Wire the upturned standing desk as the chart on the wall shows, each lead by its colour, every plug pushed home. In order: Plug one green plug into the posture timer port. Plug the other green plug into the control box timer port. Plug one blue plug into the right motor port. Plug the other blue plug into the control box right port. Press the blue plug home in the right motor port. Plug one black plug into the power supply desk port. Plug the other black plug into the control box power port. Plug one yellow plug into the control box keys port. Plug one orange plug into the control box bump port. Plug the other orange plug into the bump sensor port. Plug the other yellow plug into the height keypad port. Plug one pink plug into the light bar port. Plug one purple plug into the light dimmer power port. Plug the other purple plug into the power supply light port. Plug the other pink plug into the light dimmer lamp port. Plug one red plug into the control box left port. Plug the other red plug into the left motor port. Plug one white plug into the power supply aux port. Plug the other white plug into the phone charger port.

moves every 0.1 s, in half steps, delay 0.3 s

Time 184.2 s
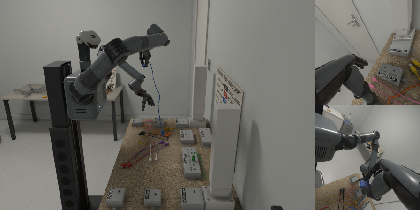C519 R482568627502600507446495584006t517530623i525560625m506545563r486543557e458537530 L485663702510599495445501417096t517513622i529394623m506393625r482393621e403564723

R492502497498464501500
R490502497498464501500
R490500497500466500500
R487500494500474500500
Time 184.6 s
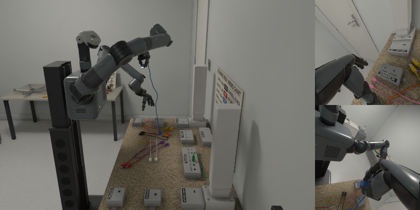C519 R481568626500600507426495567006t517530623i525560625m506545563r486543557e462539535 L485663702510599495445501417096t517513622i529394623m506393625r482393621e403564723

R482502492500482500500e498496505
R486502492500490500500
hold
hold
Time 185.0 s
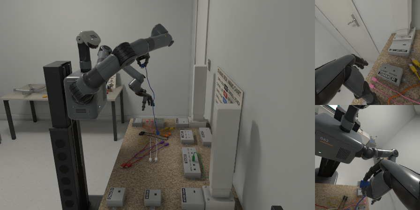C519 R479568625498600506412495547006t517530623i525560625m506545563r486543557e465541540 L485663702510599495445501417096t517513622i529394623m506393625r482393621e403564723

R500500500
hold
hold
hold
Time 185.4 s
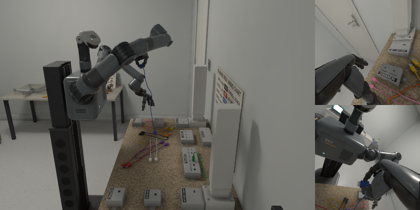C519 R477569624498600506410495543006t517530623i525560625m506545563r486543557e464541540 L485663702510599495445501417096t517513622i529394623m506393625r482393621e403564723

hold
hold
hold
hold
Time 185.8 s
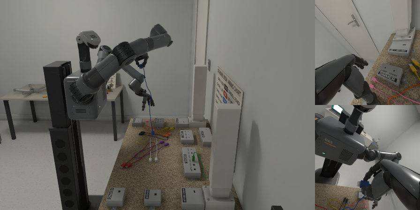C519 R477569624498600506410495543006t517530623i525560625m506545563r486543557e464540540 L485663702510599495445501417096t517513622i529394623m506393625r482393621e403564723

hold
hold
hold
hold
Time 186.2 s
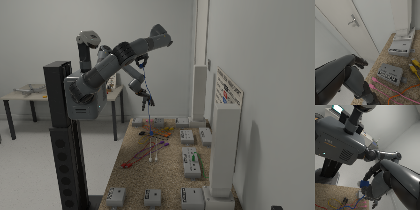C519 R477569624498600506410495543006t517530623i525560625m506545563r486543557e464540540 L485663702510599495445501417096t517513622i529394623m506393625r482393621e403564723

hold
hold
hold
hold
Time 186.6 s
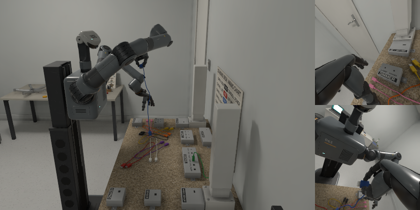C519 R477569624498600506410495543006t517530623i525560625m506545563r486543557e464540540 L485663702510599495445501417096t517513622i529394623m506393625r482393621e403564723

hold
hold
hold
hold
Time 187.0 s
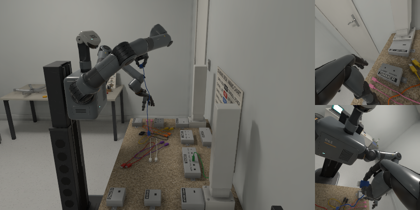C519 R477569624498600506410495543006t517530623i525560625m506545563r486543557e464540540 L485663702510599495445501417096t517513622i529394623m506393625r482393621e403564723

hold
hold
hold
hold
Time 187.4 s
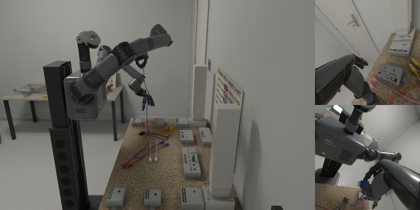C519 R477569624498600506410495543006t517530623i525560625m506545563r486543557e464540540 L485663702510599495445501417096t517513622i529394623m506393625r482393621e403564723

hold
hold
hold
hold
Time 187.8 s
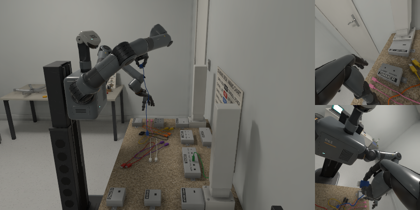C519 R477569624498600506410495543006t517530623i525560625m506545563r486543557e464540540 L485663702510599495445501417096t517513622i529394623m506393625r482393621e403564723

hold
hold
hold
hold
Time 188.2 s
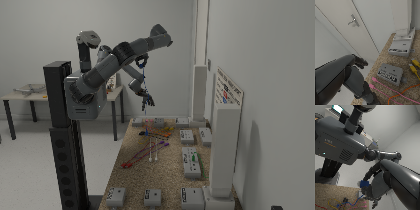C519 R477569624498600506410495543006t517530623i525560625m506545563r486543557e464540540 L485663702510599495445501417096t517513622i529394623m506393625r482393621e403564723

hold
hold
hold
hold
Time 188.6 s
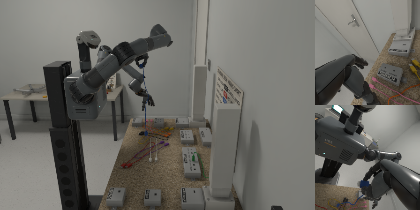C519 R477569624498600506410495543006t517530623i525560625m506545563r486543557e464540540 L485663702510599495445501417096t517513622i529394623m506393625r482393621e403564723

hold
hold
hold
hold
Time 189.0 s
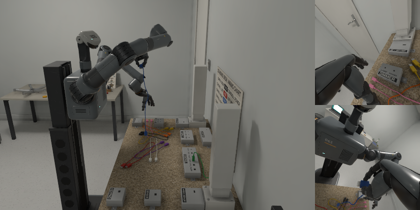C519 R477569624498600506410495543006t517530623i525560625m506545563r486543557e464540540 L485663702510599495445501417096t517513622i529394623m506393625r482393621e403564723

hold
R502498493
R505498485
R506498476
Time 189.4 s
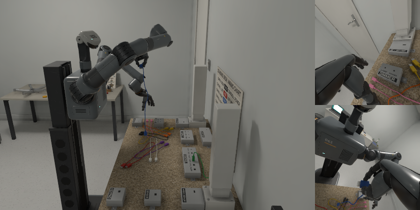C519 R477569624498600506410495543006t517530623i525560625m506545563r486543557e464540540 L485663702510599495445501417096t517513622i529394623m506393625r482393621e403564723

R507498469t503516495
R510496460500502500500
R510496453498506501500
R508494448498516501500
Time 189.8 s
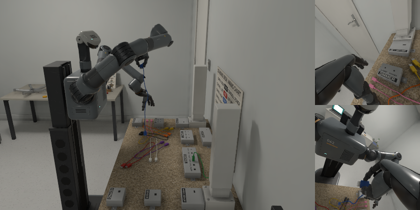C519 R478568622498600506410496543006t517530623i525560625m506545563r486543557e464541538 L485663702510599495445501417096t517513622i529394623m506393625r482393621e403564723

R507494446498524501500
R506496448498530501500
R504498455498534501500t503519494i498481492
R504498460498534501500t503518495i498483493
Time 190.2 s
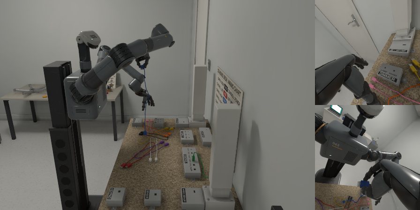C519 R480568612498600506413496548006t517530623i525560625m506545563r486543557e462541529 L485663702510599495445501417096t517513622i529394623m506393625r482393621e403564723

R505498464499534503500t504519494i499482492
R503498464499534503500t505522492i498478490e463496454
R502498465498534501500t506526490i498475488
R497496465500534500500t505519494i498482493m500500499r500500499
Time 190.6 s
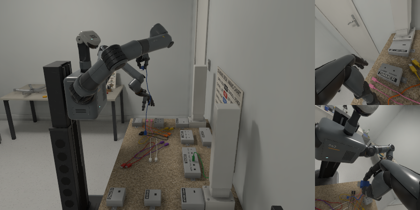C519 R481567602499600505427496568005t516530623i525560625m506545563r486543557e456541517 L485663702510599495445501417096t517513622i529394623m506393625r482393621e403564723

R498496467500534500500t505517495i499483494
R500498466498534501500
R500500468499534503500t505520493i498479491m500500501
R499498470499534503500t505524491i498476488r500500501
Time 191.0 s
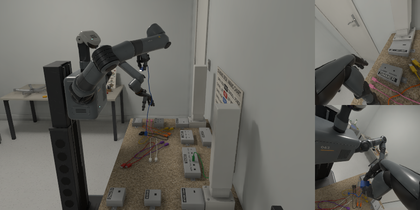C519 R480567595499600505446496584005t516531623i525560625m506545563r486543556e448541507 L485663702510599495445501417096t517513622i529394623m506393625r482393621e403564723

R499498470498534501500t506527489i498473486
R499500468500534500500t505524491i498477489
R497500465501534502500t506521493i499480491
R497500465499534503500t506524491i498477489
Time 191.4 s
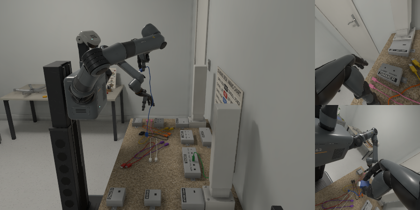C519 R480566588499600504470496595005t516531623i525560625m506545563r486543556e440543499 L485663702510599495445501417096t517513622i529394623m506393625r482393621e403564723

R498498467498534501500t507527489i498474487
R498498467498534501500t507530487i498471484
R495498464501532502500t507533485i497468482
R491500461501532502500
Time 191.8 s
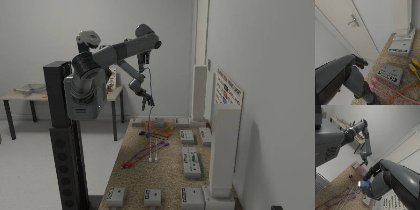C519 R480567582499600504492496600005t516531623i525559625m506545563r486543557e432546493 L485663702510599495445501417096t517513622i529394623m506393625r482393621e403564723

R492502458499534503500
R494502455499534503500
R492500452501534502500
R487500445500532500500
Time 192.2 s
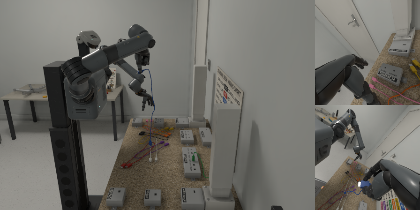C519 R479566574499600504520496598004t515532623i525559625m506545563r486543557e424550487 L485663702510599495445501417096t517513622i529394623m506393625r482393621e403564723

R485500439498530501500t510532486
R485502439499522503500
R487502443501514502500
R487502449500508500500
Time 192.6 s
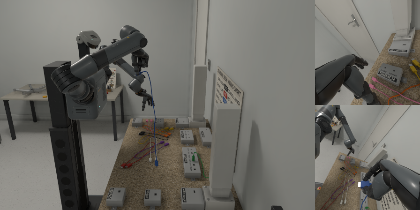C519 R477567564499600505544496590004t514532622i525559625m506545563r486543557e415557482 L485663702510599495445501417096t517513622i529394623m506393625r482393621e403564723

R486502454t510530487i498470484
R487500462498500501500t510527489i498473486
R492500467t509520493i498480491m500500499r500500499
R494500472t508515496i499485494
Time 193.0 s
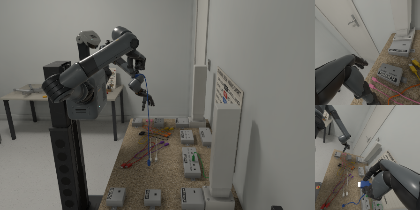C519 R473567551499600505555496583004t515532623i525559625m506545563r486543557e407565479 L485663702510599495445501417096t517513622i529394623m506393625r482393621e403564723

R493500477
R495500482t504515495e497514497
R495500487
hold
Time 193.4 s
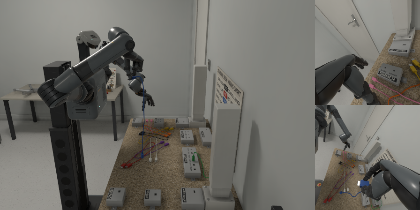C519 R471568544498600505555497583006t519530623i525560625m506545563r486543556e403569478 L485663702510599495445501417096t517513622i529394623m506393625r482393621e403564723

hold
hold
Rt502516495m500500501r500500501
hold
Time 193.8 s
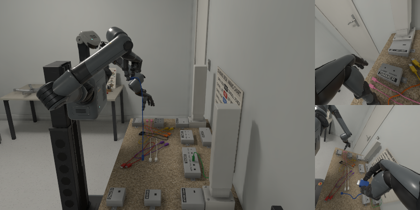C519 R470568541498600505555497583006t520530623i525560625m506545562r486543556e402571477 L485663702510599495445501417096t517513622i529394623m506393625r482393621e403564723

hold
hold
hold
hold
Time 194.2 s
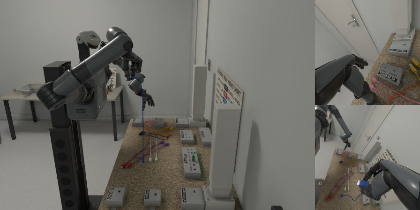C519 R470568541498600505555497583006t519530623i525560625m506545563r486543556e402571477 L485663702510599495445501417096t517513622i529394623m506393625r482393621e403564723

Rt502516495
hold
hold
hold
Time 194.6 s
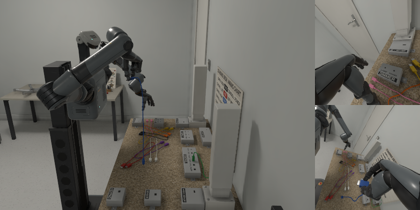C519 R470568541498600505555497583006t519530623i525560625m506545563r486543557e402571477 L485663702510599495445501417096t517513622i529394623m506393625r482393621e403564723

hold
hold
hold
hold
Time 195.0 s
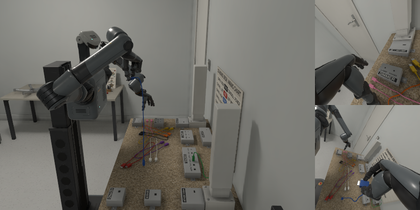C519 R470568541498600505555497583006t518530623i525560625m506545563r486543557e402571477 L485663702510599495445501417096t517513622i529394623m506393625r482393621e403564723

hold
Rt502516495
hold
hold
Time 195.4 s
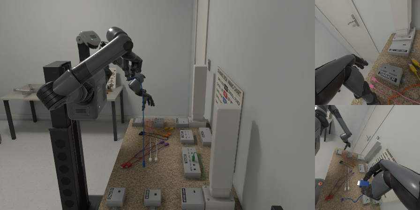C519 R470568541498600505555497583006t518530623i525560625m506545563r486543557e402571477 L485663702510599495445501417096t517513622i529394623m506393625r482393621e403564723

hold
hold
hold
hold
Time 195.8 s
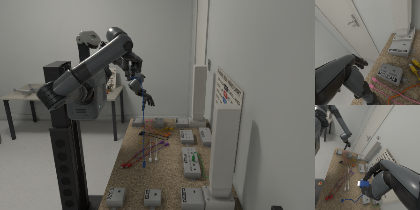C519 R470568541498600505555497583006t517530623i525560625m506545563r486543557e402571477 L485663702510599495445501417096t517513622i529394623m506393625r482393621e403564723

hold
hold
hold
hold
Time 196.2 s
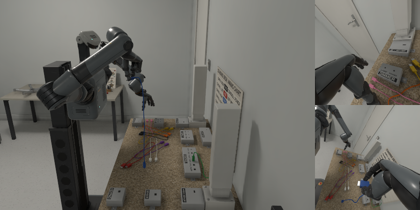C519 R470568541498600505555497583006t517530623i525560625m506545563r486543557e402571477 L485663702510599495445501417096t517513622i529394623m506393625r482393621e403564723

hold
hold
hold
hold
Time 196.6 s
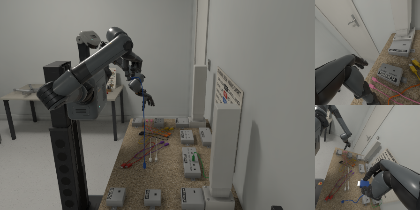C519 R470568541498600505555497583006t517530623i525560625m506545563r486543557e402571477 L485663702510599495445501417096t517513622i529394623m506393625r482393621e403564723

hold
hold
hold
hold
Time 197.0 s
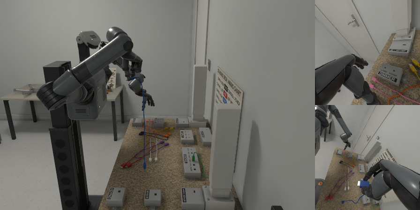C519 R470568541498600505555497583006t517530623i525560625m506545563r486543557e402571477 L485663702510599495445501417096t517513622i529394623m506393625r482393621e403564723

hold
hold
hold
hold
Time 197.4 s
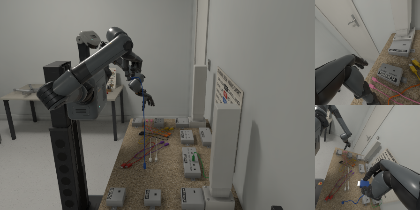C519 R470568541498600505555497583006t517530623i525560625m506545563r486543557e402571477 L485663702510599495445501417096t517513622i529394623m506393625r482393621e403564723

hold
hold
hold
hold
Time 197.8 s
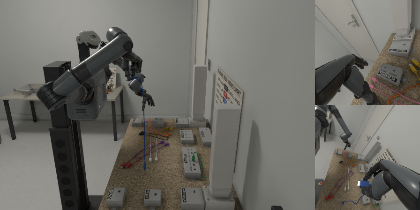C519 R470568541498600505555497583006t517530623i525560625m506545563r486543557e402571477 L485663702510599495445501417096t517513622i529394623m506393625r482393621e403564723

hold
hold
hold
hold
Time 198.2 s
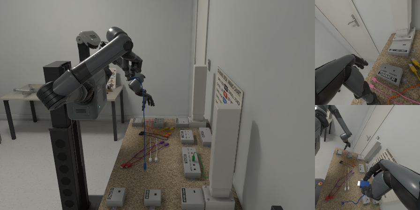C519 R470568541498600505555497583006t517530623i525560625m506545563r486543557e402571477 L485663702510599495445501417096t517513622i529394623m506393625r482393621e403564723

hold
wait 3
R500508496
R503518490
R506528487
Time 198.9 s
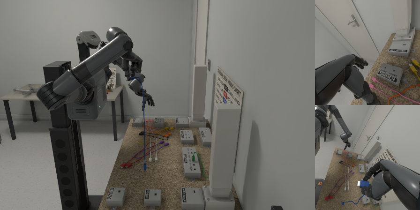C519 R470568541498600505555497583006t517530623i525560625m506545563r486543557e402571477 L485663702510599495445501417096t517513622i529394623m506393625r482393621e403564723

R509534484
R514544480
R519552478
R525556475
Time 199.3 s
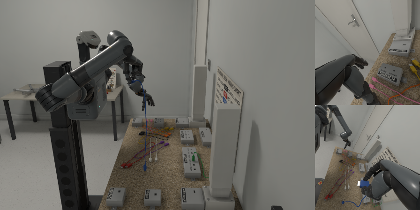C519 R471572539498600505555497583006t517530623i525560625m506545563r486543557e401573477 L485663702510599495445501417096t517513622i529394623m506393625r482393621e403564723

R530558471500498500500e493516498
R534560472500496500500
R537560473500496500500t504517495i499483493
R539560472500496500500
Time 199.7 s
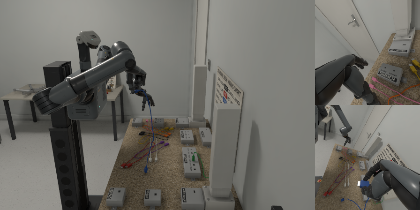C519 R476583534498600505555497583006t517530623i525560625m506545563r486543557e397576477 L485663702510599495445501417096t517513622i529394623m506393625r482393621e403564723

R540558472499494498500t504521493i498479491
R543554473499492496500t504524491i498476489
R543552473498492494500t505527490i498473487
R542550471498492488500t506530487i498471484
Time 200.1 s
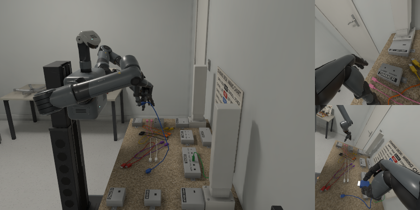C519 R483596528498600505552497585006t517530623i525560625m506545563r486543557e398577477 L485663702510599495445501417096t517513622i529394623m506393625r482393621e403564723

R540550472496492484500t507533485i497468482
R541552473495492481500
R541552473495492476500
R541550473496492472500t509532486e501492502
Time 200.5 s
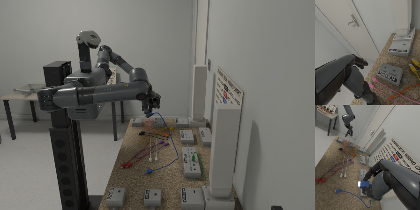C519 R493608521503600503546496588005t515531623i525559625m506545563r486543557e401574477 L485663702510599495445501417096t517513622i529394623m506393625r482393621e403564723

R540550472495490470500
R539550472494490468500
R537548475496490467500
R537548475496492467500t511532486
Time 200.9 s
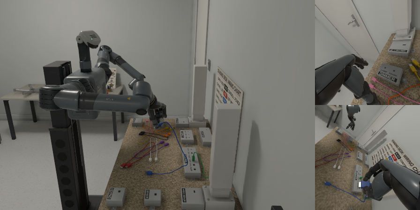C519 R503619515520598500539491591004t514532622i525559625m506545563r486543557e402573477 L485663702510599495445501417096t517513622i529394623m506393625r482393621e403564723

R537550475495492465500e510494503
R536550476497492465500
R536552476498492467500
R537548473497492465500
